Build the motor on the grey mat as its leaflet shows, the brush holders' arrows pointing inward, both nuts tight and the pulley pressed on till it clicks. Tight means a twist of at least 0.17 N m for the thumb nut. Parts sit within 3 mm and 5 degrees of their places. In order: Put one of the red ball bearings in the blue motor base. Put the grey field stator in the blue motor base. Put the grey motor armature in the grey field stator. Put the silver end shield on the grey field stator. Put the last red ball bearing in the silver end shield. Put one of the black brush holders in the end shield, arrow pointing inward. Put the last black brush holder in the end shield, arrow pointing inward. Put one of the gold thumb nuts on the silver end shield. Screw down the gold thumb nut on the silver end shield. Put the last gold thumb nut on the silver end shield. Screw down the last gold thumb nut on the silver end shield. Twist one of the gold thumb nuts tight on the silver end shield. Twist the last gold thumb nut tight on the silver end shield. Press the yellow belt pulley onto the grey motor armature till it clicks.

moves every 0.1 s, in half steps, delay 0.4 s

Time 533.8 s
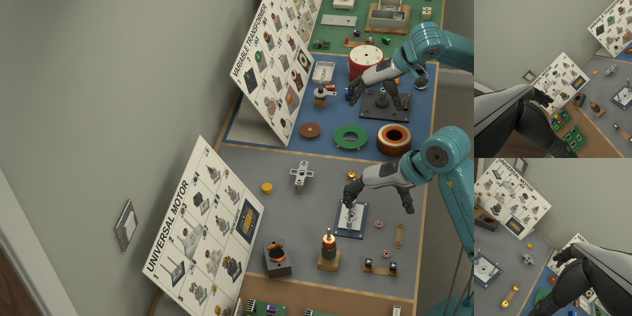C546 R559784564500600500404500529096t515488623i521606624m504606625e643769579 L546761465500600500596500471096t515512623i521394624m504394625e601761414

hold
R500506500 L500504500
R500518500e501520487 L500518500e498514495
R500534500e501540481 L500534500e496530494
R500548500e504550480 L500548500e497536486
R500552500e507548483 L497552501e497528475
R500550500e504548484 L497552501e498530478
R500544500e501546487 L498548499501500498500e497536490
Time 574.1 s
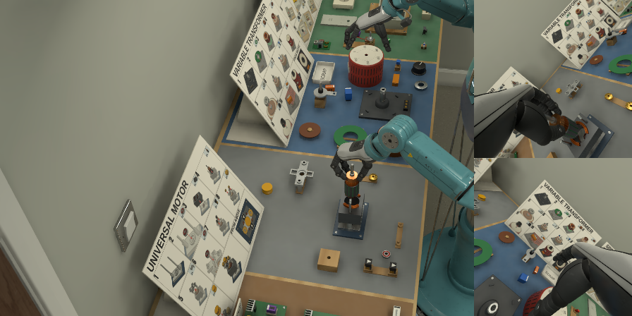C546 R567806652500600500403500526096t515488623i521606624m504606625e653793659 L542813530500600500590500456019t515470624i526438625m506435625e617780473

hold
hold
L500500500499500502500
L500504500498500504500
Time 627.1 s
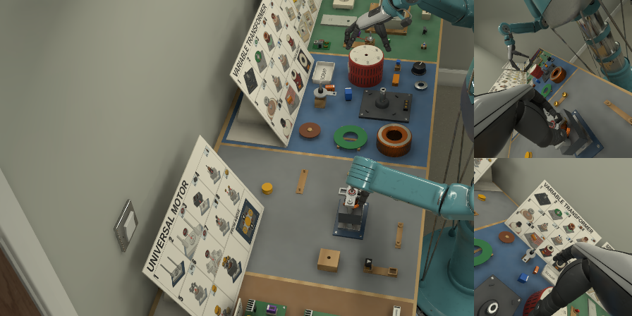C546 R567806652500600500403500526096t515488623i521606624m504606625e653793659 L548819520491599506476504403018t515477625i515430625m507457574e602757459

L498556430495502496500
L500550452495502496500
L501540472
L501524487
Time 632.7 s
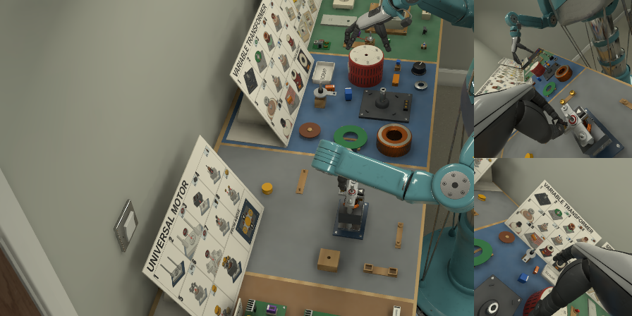C546 R567806652500600500403500526096t515488623i521606624m504606625e653793659 L536818531503600500474501403005t515467624i515440625m507455563e587764475

L501500498500498496500
L499500497499496493500
L498500499499496493500
L500500500500498494500
hold
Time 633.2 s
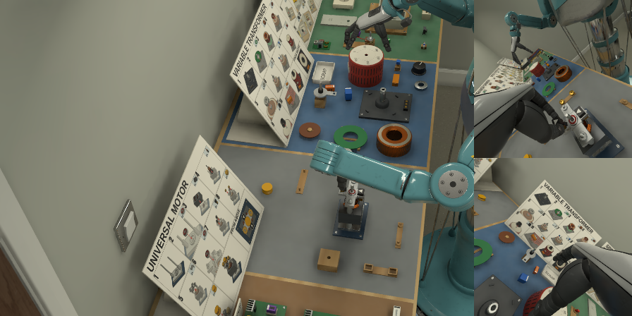C546 R567806652500600500403500526096t515488623i521606624m504606625e653793659 L536819531503600500473501404005t515467624i515440625m507455563e586765476

hold
hold
hold
hold
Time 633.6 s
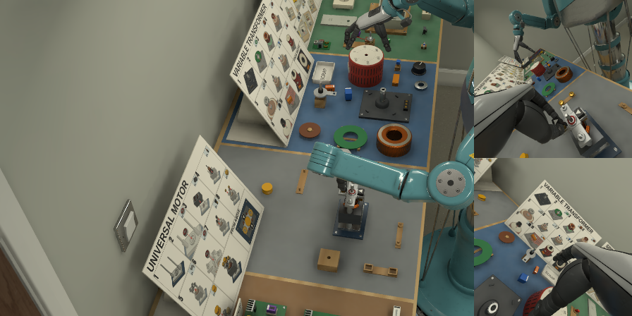C546 R567806652500600500403500526096t515488623i521606624m504606625e653793659 L536819531508600500476502403005t515467624i515440625m507455563e585765477

L500500500498500504500
L500500500500500506500
L502500501501500509500
L502500501501500509500
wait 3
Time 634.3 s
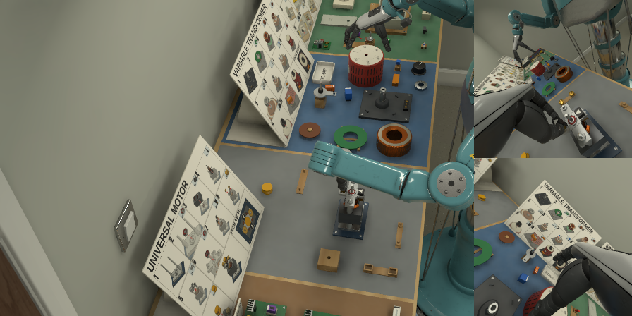C546 R567806652500600500403500526096t515488623i521606624m504606625e653793659 L536819531506600499475501403005t515467624i515440625m507455563e586765476

hold
hold
L500502500
L497504501
L499506502
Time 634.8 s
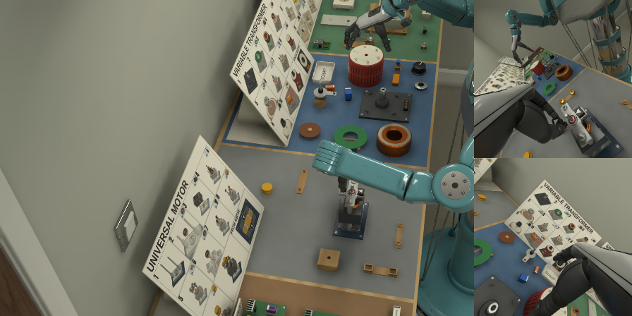C546 R567806652500600500403500526096t515488623i521606624m504606625e653793659 L536819531502600500475500403005t515467624i515440625m507455563e587765475

L500506500
L500508500
L500508500
L500510500
L500510500
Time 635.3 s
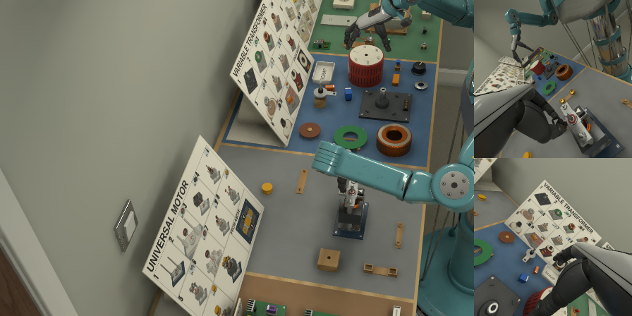C546 R567806652500600500403500526096t515488623i521606624m504606625e653793659 L536819531502600500475500403005t515467624i515440625m507455563e587765475

L500510500
L500510500
L500510500
L500510500
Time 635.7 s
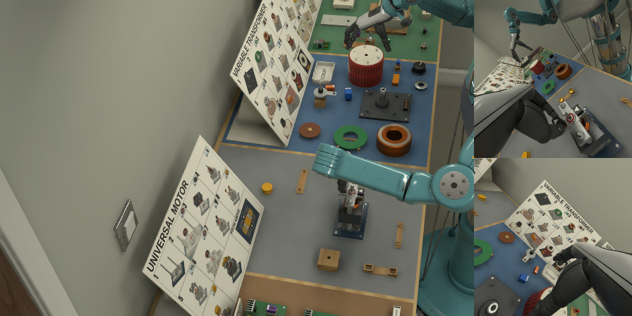C546 R567806652500600500403500526096t515488623i521606624m504606625e653793659 L536821531502600500475500403005t515467624i515440625m507455563e587766476

L500512500
L500512500
L500508500
hold
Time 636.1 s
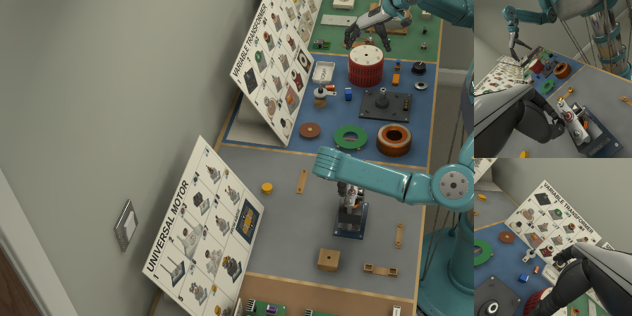C546 R567806652500600500403500526096t515488623i521606624m504606625e653793659 L536823531502600500475500403005t515467624i515440625m507455563e587766476

L500500500
hold
hold
hold
hold
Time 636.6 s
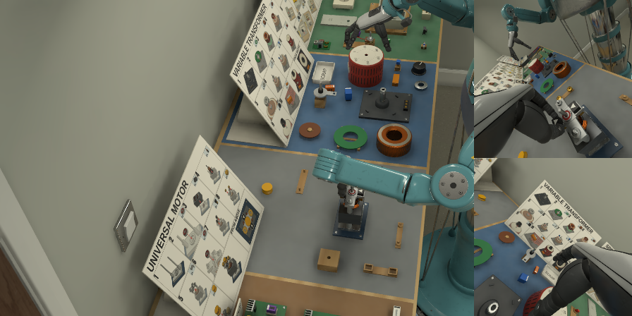C546 R567806652500600500403500526096t515488623i521606624m504606625e653793659 L536825531502600500475500403005t515467624i516440625m507455563e587767477

hold
Lt500493498i501508498
Lt500499500i500501500
Lt500501500i500499500
Lt500502500i500499500
Lt500502500i500498500
Lt500502500i500498500
Lt500507500i500492499m500501503
Lt500506500m500500504
Li500495500m500501504
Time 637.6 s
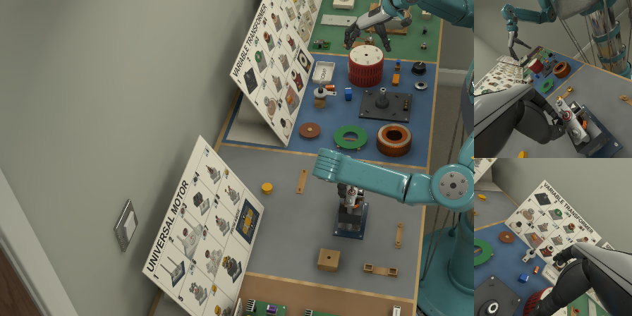C546 R567806652500600500403500526096t515488623i521606624m504606625e653793659 L536825531502600500475500403008t515470624i515438626m507455563e588767477

Lm499501507
L500490500m499500506
L501466503500496500500m500500505
L505452515500482500500m500500502
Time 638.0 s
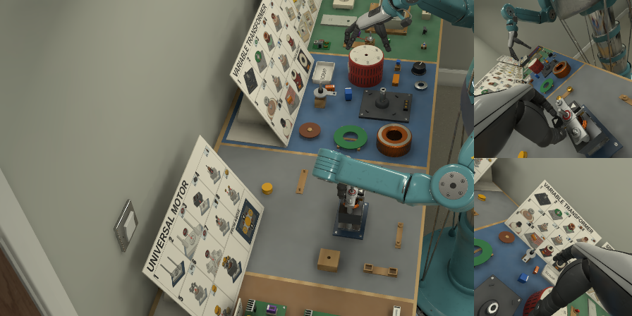C546 R567806652500600500403500526096t515488623i521606624m504606625e653793659 L536825531502600500475500403017t515475624i515431625m507456566e588767477

L511454532500458500500m500500502
L515472547499440502500
L517494554499432502500
L516512556500430500500
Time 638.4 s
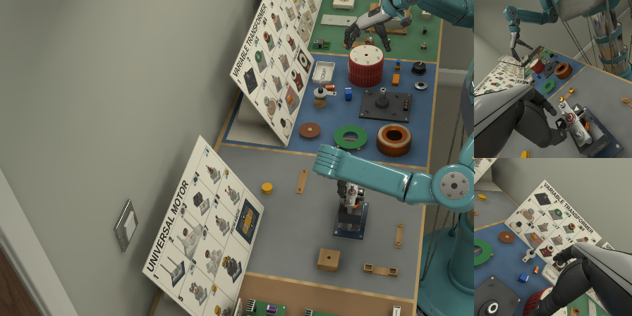C546 R567806652500600500403500526096t515488623i521606624m504606625e653793659 L536820532502600500478500402018t515476624i515430626m506457573e588766476

L518524557502428501500
L518532557502428501500
L518538557501430503500
L518544557499428502500
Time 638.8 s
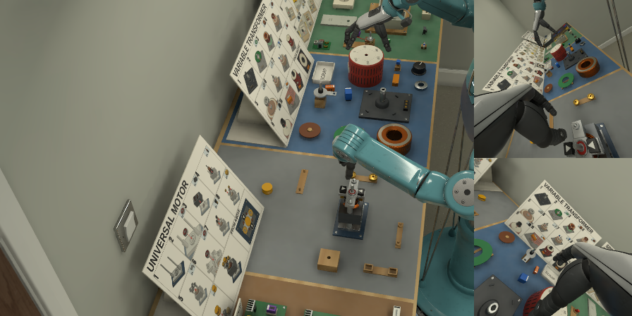C546 R567806652500600500403500526096t515488623i521606624m504606625e653793659 L539816541501600499521499402018t515476624i515430626m506457574e593766471

L516550556499428502500e557584588
L517556554500428500500e563578601
L516566552498432499500
L513568542497446501500
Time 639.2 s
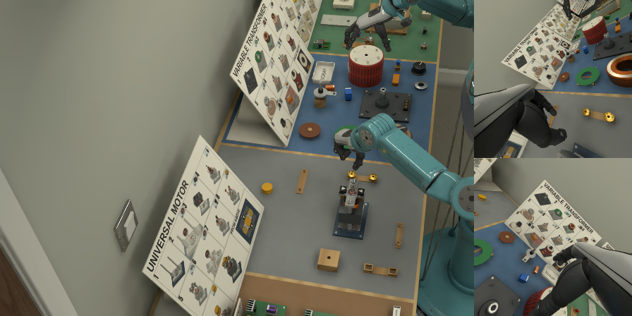C546 R567806652500600500403500526096t515488623i521606624m504606625e653793659 L543823553501600500566499425018t515476624i515430626m506457574e600775475

L510562523497468501500
L506546507
L502522501
hold
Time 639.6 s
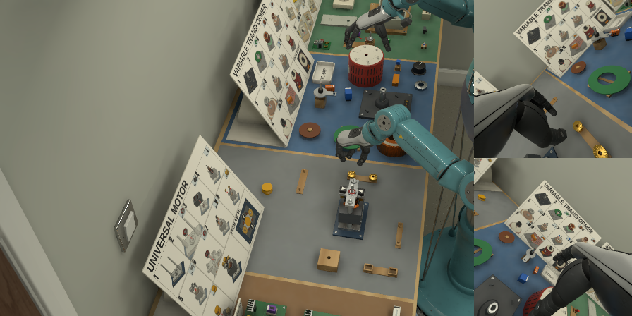C546 R567806652500600500403500526096t515488623i521606624m504606625e653793659 L546835565501600501594499466018t515476624i515430626m506457574e611791495

hold
hold
Lt500503501i500496501m500500503
Lt500513502i501487502m499497519
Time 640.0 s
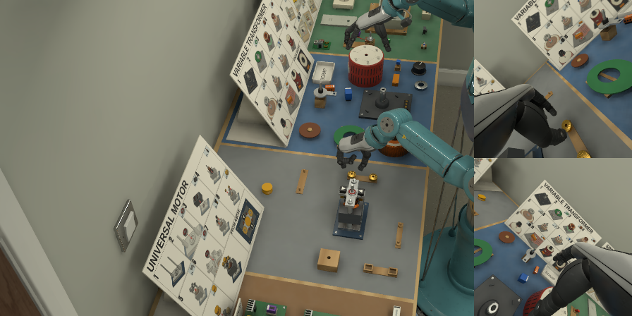C546 R567806652500600500403500526096t515488623i521606624m504606625e653793659 L546843567500600500597500475018t515476624i515430626m506457574e616794503

Lt500526501i504474501m498476541
Lt500528498i504474498m498453545
Lt500523497i506479497m501447529
Li505490497
Lm502479500
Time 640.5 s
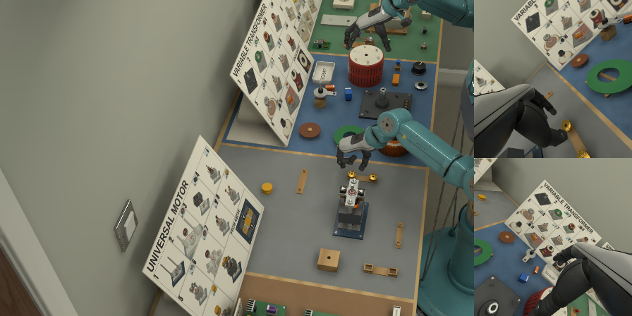C546 R567806652500600500403500526096t515488623i521606624m504606625e653793659 L547843567500600500597500475025t515481625i516424627m506457581e616794503

hold
hold
Lm500498500
hold
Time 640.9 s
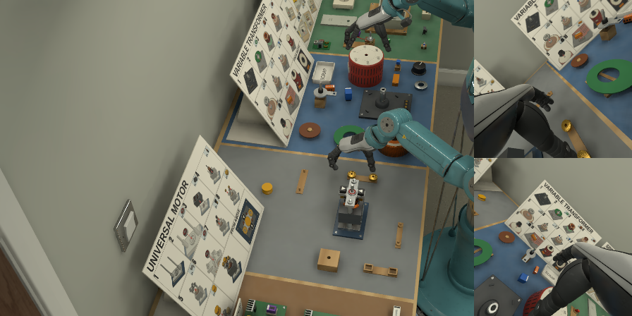C546 R567806652500600500403500526096t515488623i521606624m504606625e653793659 L547843567500600500597500475095t515510623i522396625m506404626e616794503

hold
L499506502t500493501i500507501m500503500
L499514502500498500500t500487501i500513501m500509500
L499516502t500485501i500515501m500512500
L499516502t500487500i500513500m500512500
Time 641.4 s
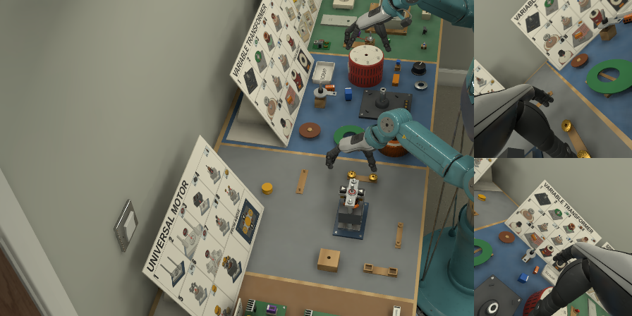C546 R567806652500600500403500526096t515488623i521606624m504606625e653793659 L547843567500600500597500475096t515512623i523394624m506394625e616794503

L499516502502500501500t500487500i500512500m500512500
L500514500t500486500i500512500m500512500
L502516501t500487500i500512500m500512500
L500516500t500496500i500505500m500512500
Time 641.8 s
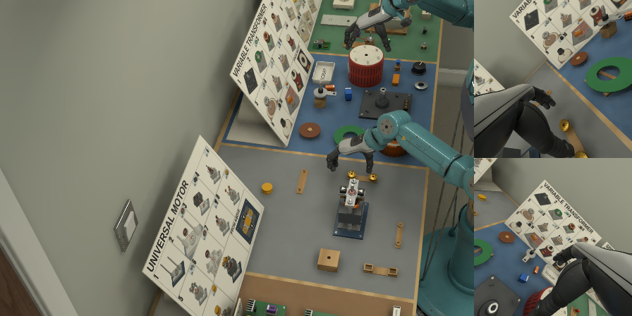C546 R567806652500600500403500526096t515488623i521606624m504606625e653793659 L546845567500600500597500475077t515498624i523409625m506404625e616794504

L500516500t500498500i500505500m500506500
L500516500t500498500m500505500
L500512500t500497500m500503500
Lt500498500m500502500
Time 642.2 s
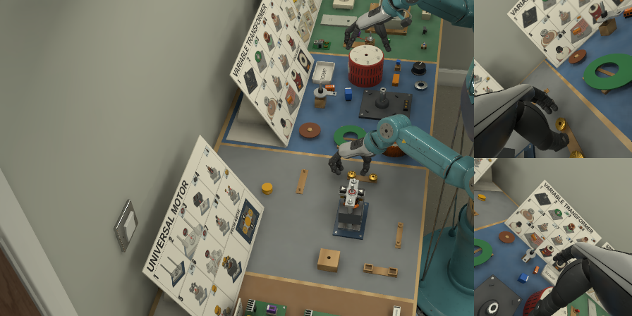C546 R567806652500600500403500526096t515488623i521606624m504606625e653793659 L546849567500600500597500475046t515483624i523424625m506419625e617794504

Lt501494499i500503499m500504499
Lt500499500i500501500m500501500
Li500499500
hold
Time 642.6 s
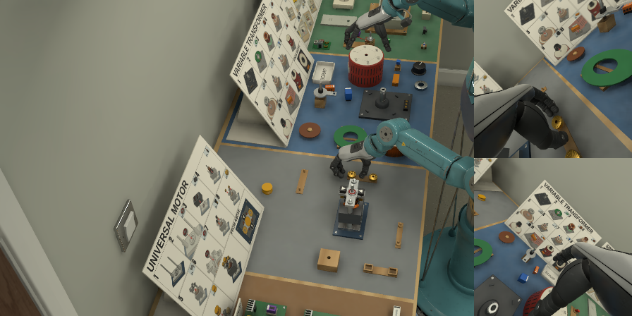C546 R567806652500600500403500526096t515488623i521606624m504606625e653793659 L546851567500600500597500475039t515481624i523427625m506426625e617795505

hold
Lt500495500i500504500m500505500
hold
Lt500495500i500504500m500505500
Lt500496500i500504500m500505500
Lt500496500i500504500m500505500
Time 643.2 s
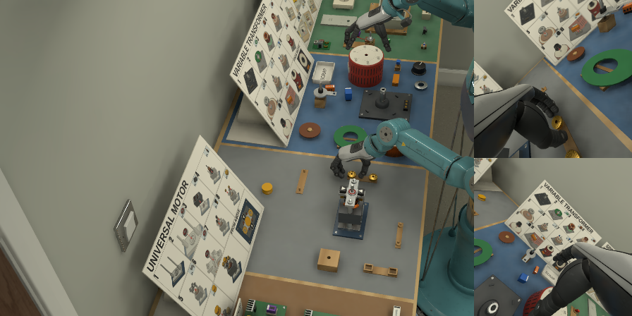C546 R567806652500600500403500526096t515488623i521606624m504606625e653793659 L546851567500600500597500475037t515479624i523427625m506427625e617795505

Lt500496500i500504500m500505500
Lt500496500i500504500m500505500
Lt500501500i500504500m501500500
L500496500i500504500m500499500
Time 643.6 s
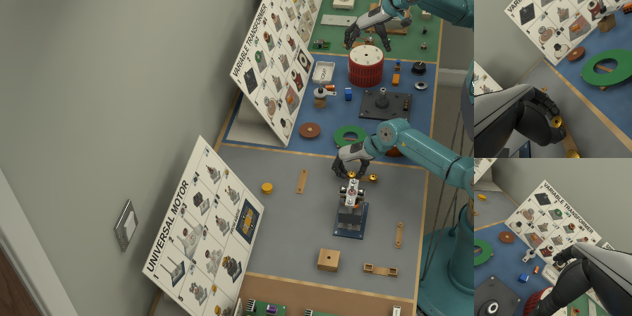C546 R567806652500600500403500526096t515488623i521606624m504606625e653793659 L546851567500600500597500475024t515473624i523433625m506434625e617795505

L500488500t500495499i500501500m500503499
L500482500t501488497i500502499m500506498
L500476500
L501464498t500491498
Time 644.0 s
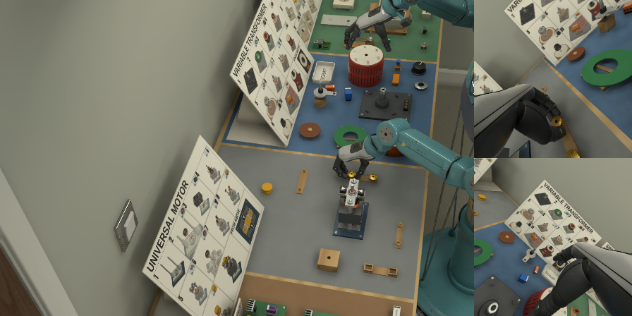C546 R567806652500600500403500526096t515488623i521606624m504606625e653793659 L546851567500600500597500475020t515472625i524437625m507437626e617795505

L499446493t500491498i499503499m499506498
L498430480t500489498i499504499
L494418461t501489497m499507498e483488461
L492418445t501488496i499505498m500508497e482482449
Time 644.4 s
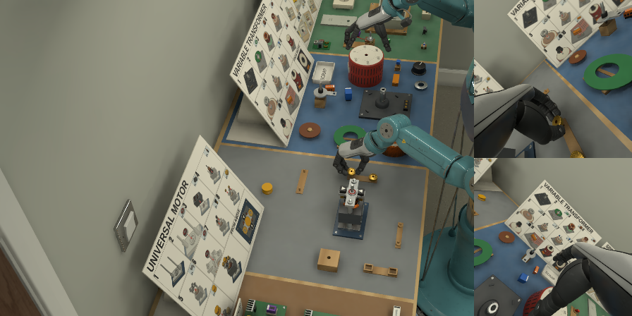C546 R567806652500600500403500526096t515488623i521606624m504606625e653793659 L546847567500600500597500475017t516470624i524437625m507437626e617794504

L488426433t501486495i499506498e485478442
L488434424t501485495m500509496
L487442415
L487450410
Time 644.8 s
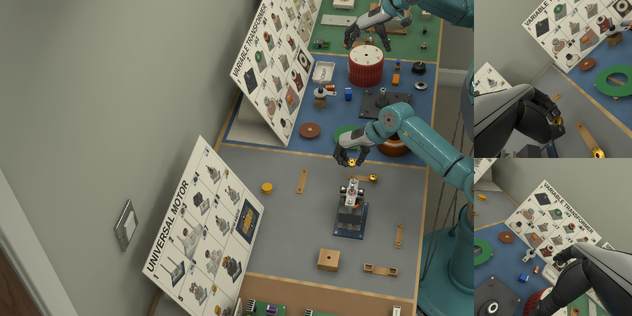C546 R567806652500600500403500526096t515488623i521606624m504606625e653793659 L546832561500600501597500475016t516469624i524438625m506437626e615793499

L486460406
L485474405
L485492410
L487510426
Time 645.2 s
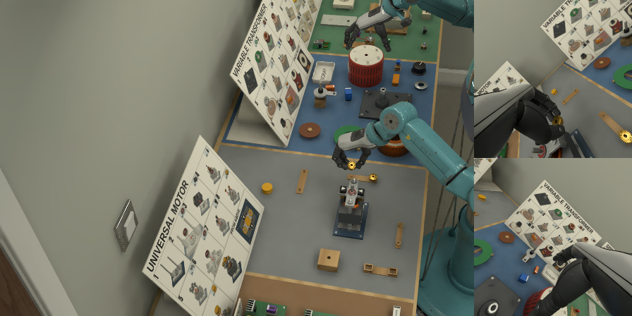C546 R567806652500600500403500526096t515488623i521606624m504606625e653793659 L543818545500600501597500475016t516469624i523438625m506438626e613788486

L493526454
L496528477
hold
L501504498497500501500
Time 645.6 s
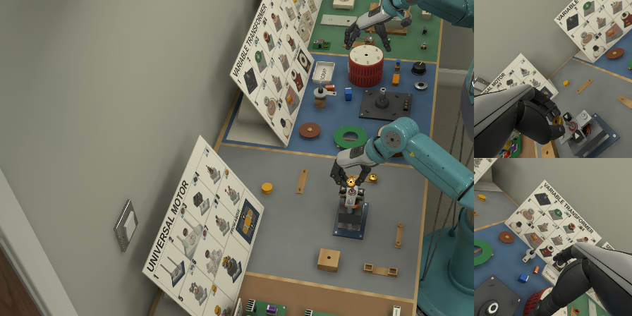C546 R567806652500600500403500526096t515488623i521606624m504606625e653793659 L540814525500600501597500475016t516469624i523438625m506438626e616779471

hold
hold
hold
L499500502
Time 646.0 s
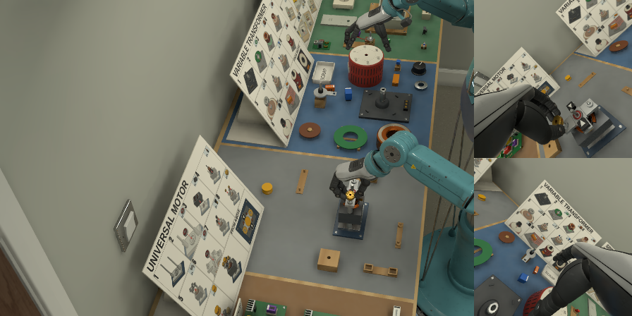C546 R567806652500600500403500526096t515488623i521606624m504606625e653793659 L540818521500600500597500475016t516469624i523438625m506438626e619776467

L499502502495500502500
L498502504491500505500
L500502504490500504500
L502504505490500503500t500486496
L501506503492500503500
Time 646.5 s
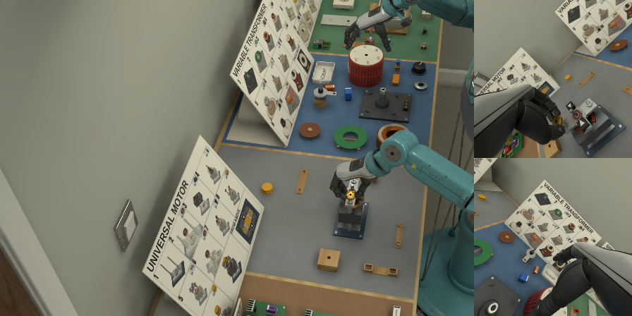C546 R567806652500600500403500526096t515488623i521606624m504606625e653793659 L540818521500600499597500475016t516469624i523438625m506438626e619777468

L501508503
L500508500497500501500
L500506500
L500506500
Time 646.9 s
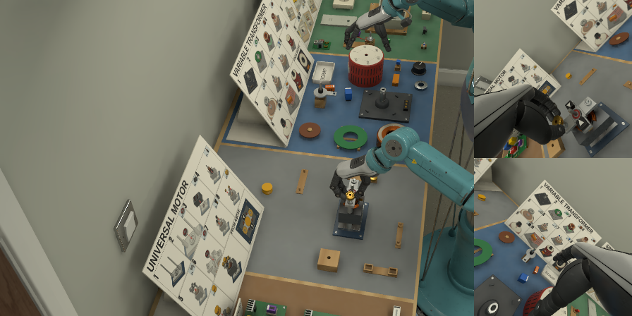C546 R567806652500600500403500526096t515488623i521606624m504606625e653793659 L540819521497600492597501475016t516469624i523438625m506438626e618778469

L500506500
L500506500
hold
L500500500
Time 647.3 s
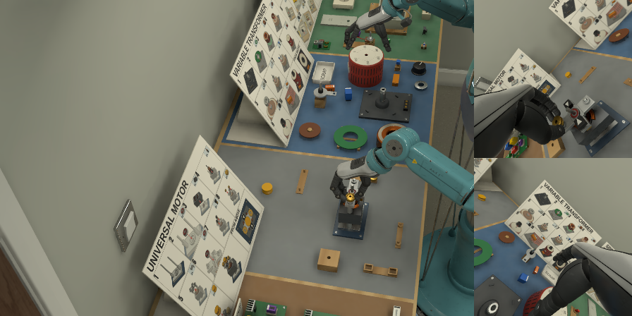C546 R567806652500600500403500526096t515488623i521606624m504606625e653793659 L540821521496599490597502475016t515469624i523438625m506438625e619779470

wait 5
Lt501487496i499504499
Lt500494499i500502500m500504499
Lt500501500i500499500m500499500
Lt500501500
Lt500501500i500498500m500498500
Lt500502500i500498500m500498500
Lt500504500i500496500m500496500
Lt500509500i500490501m500490500
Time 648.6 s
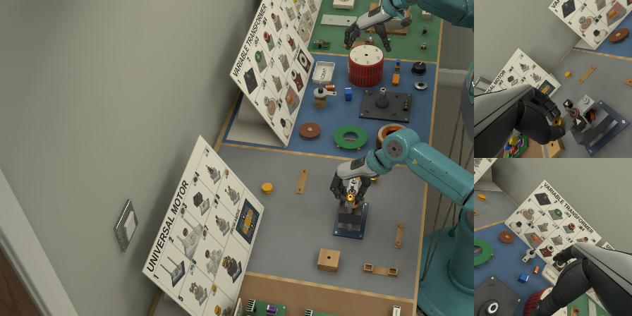C546 R567806652500600500403500526096t515488623i521606624m504606625e653793659 L540821521496599490597502475019t515471624i524438625m506437626e619779470

Lt500510500i500490501m500489500
Lt500507500i500492500
hold
hold
hold
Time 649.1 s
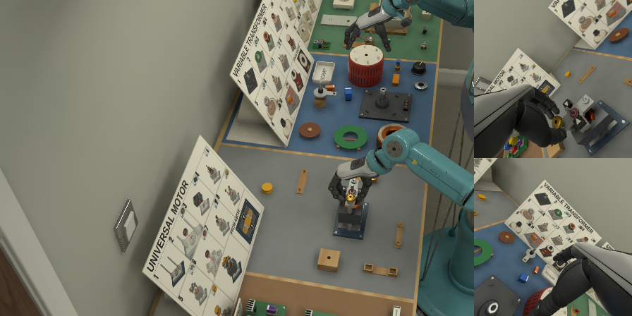C546 R567806652500600500403500526096t515488623i521606624m504606625e653793659 L540821521496599490597502475033t515477625i524430626m506429626e619779470

L487502501508500497500
L466504504518500492500
L460504497517500494500
L469500485510500497500
L474500483
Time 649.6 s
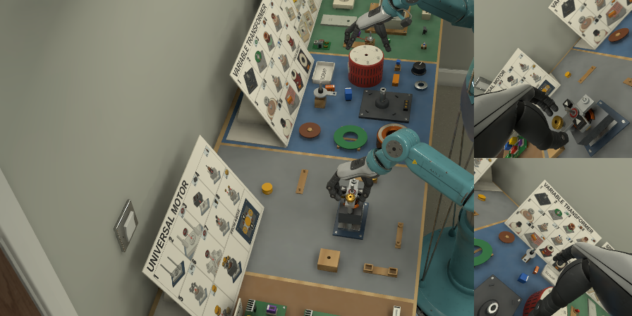C546 R567806652500600500403500526096t515488623i521606624m504606625e653793659 L540821521496599490597502475043t515482624i524424625m506424626e619779470

L471500492t499490499
L472500506t500489499
L477500519t502489499
L491500529t503493500
